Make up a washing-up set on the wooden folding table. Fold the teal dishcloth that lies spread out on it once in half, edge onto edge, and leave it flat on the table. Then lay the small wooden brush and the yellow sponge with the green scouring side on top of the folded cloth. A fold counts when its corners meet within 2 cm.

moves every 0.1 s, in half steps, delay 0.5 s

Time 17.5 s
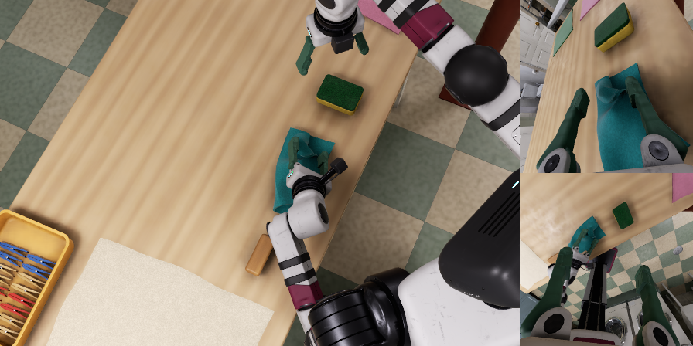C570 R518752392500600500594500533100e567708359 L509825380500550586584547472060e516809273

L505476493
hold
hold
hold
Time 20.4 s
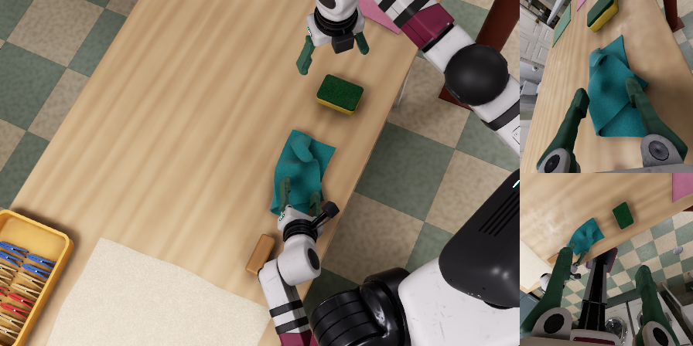C570 R518752392500600500594500533100e567708359 L502827355501550586584547472060e510804247

L503484501
L506468504499498498500
L506476504495494494500
L504490503492490488500
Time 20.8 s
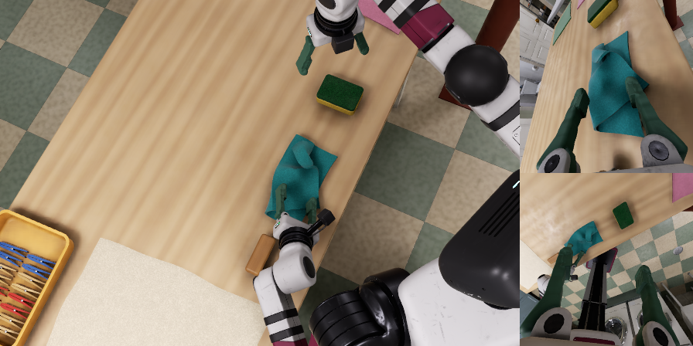C570 R518752392500600500594500533100e567708359 L500827352501550586584547472060e508803245

L504496504492488484500
L506498504492488484500
L508500503490488485500
L508500503490488485497
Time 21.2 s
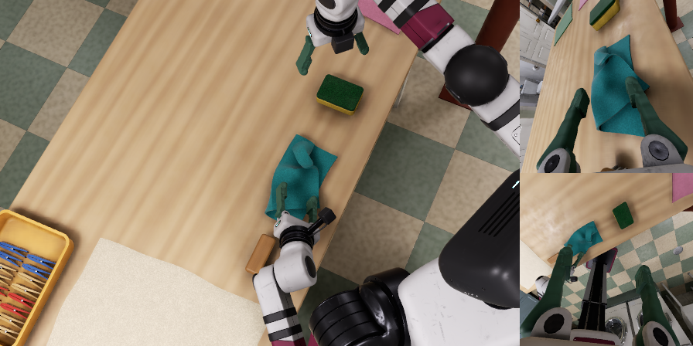C570 R518752392500600500594500533100e567708359 L501823352500551586585546473060e506803246

L507500505491488487500
L507502505491490487500
L509500505490490485500
L509500505490488485500
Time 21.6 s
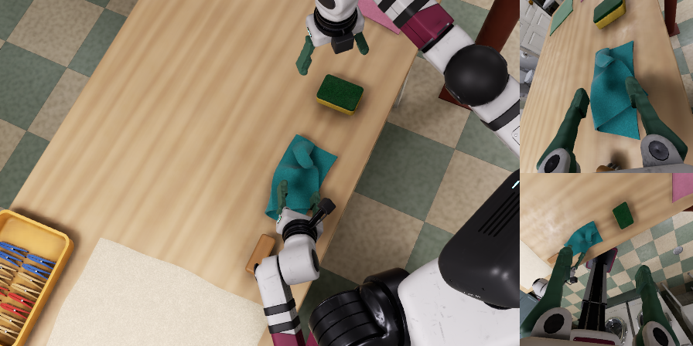C570 R518752392500600500594500533100e567708359 L502823353499557582591534478060e506804249

L509502505490488485500
L509502505492488484500
L509502505492488484500
L509500505491488487500
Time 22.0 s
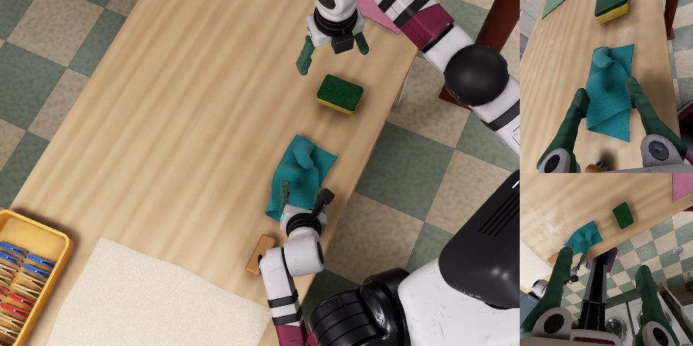C570 R518752392500600500594500533100e567708359 L504823354498562578596522484057e506806254

L509500505491488487500
L509502505490488485500
L508502503491490487500
L505500502493492490500
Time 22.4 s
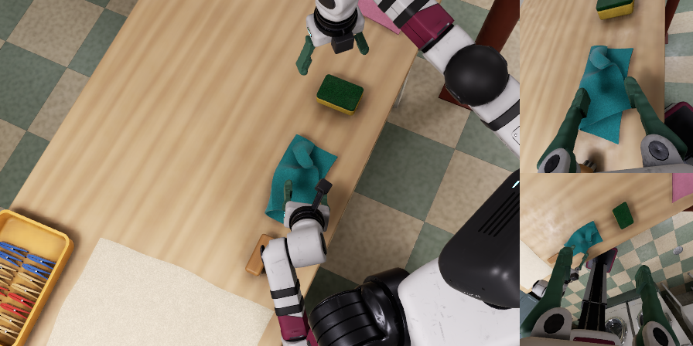C570 R518752392500600500594500533100e567708359 L506823355499568574599509493057e508807258

hold
hold
hold
L502512499
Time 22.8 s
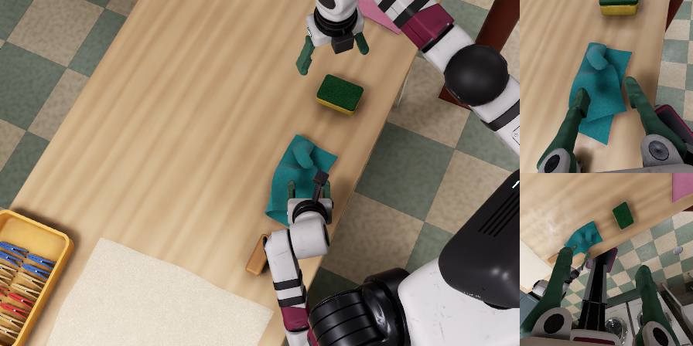C570 R518752392500600500594500533100e567708359 L507824356500573569600498501057e508808263

L502522499
L500526500
L500526500
L502524499
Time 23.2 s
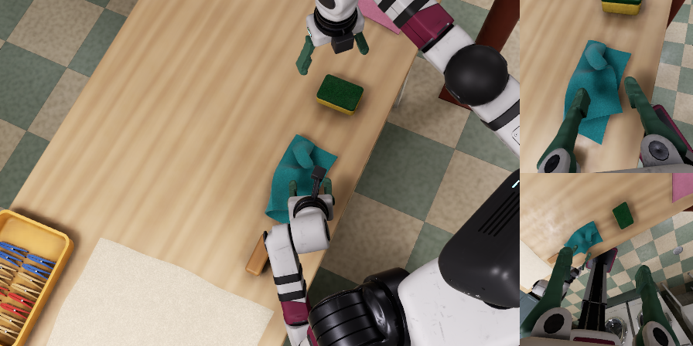C570 R518752392500600500594500533100e567708359 L508823356501574567600495504057e508808264

L499522498500500500491
L496512500
L493504499500500500483
L491502500
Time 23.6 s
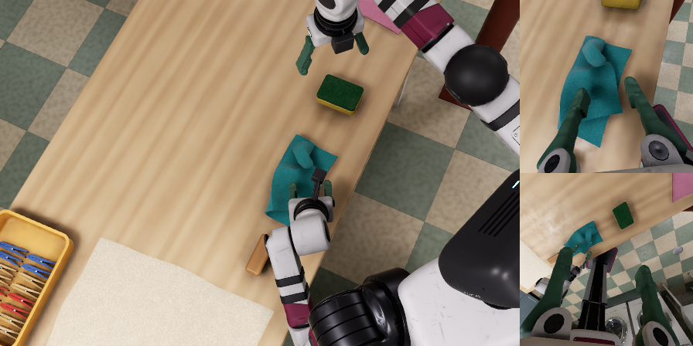C570 R518752392500600500594500533100e567708359 L508828356501574567600495504057e511808262

L489500501499500498479
L491500500
L491500500500500500490
L491500500500500500490
